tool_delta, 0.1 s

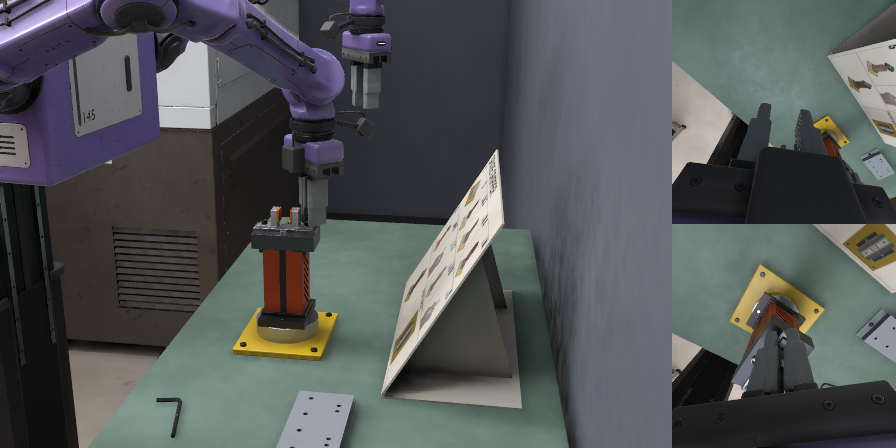R -34 389 1228, 0 100 -1, 57 0 -82, 9. L 55 262 1532, 0 100 0, 50 0 -87, 28. Base. Camera 593, 0 31 95, 100 0 0

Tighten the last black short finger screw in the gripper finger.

R499501500500500513491 L500500500 B500500500
